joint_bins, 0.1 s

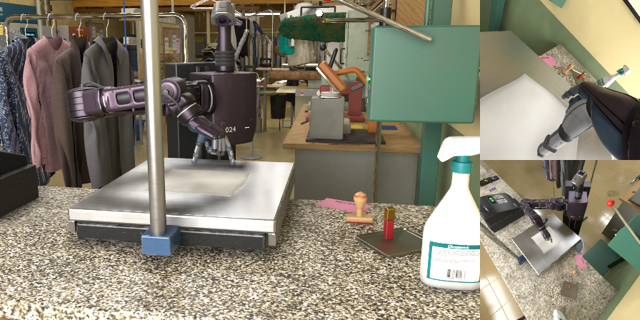R joints 87 90 -76 131 99 -61 -2, 373 -248 1085, 1 1 -100, 73 68 1, 60, tips 13 -10 103, 13 89 103, 5 37 62, -9 34 55, -19 34 49. Torso joints 702. Camera 1431 -895 1371, -80 55 -22, 57 82 0

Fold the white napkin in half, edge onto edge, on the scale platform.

128 128 128 128 128 128 128 191 128 128 128 129 128 129 128 128 132 128 128 128 128 128 128 128
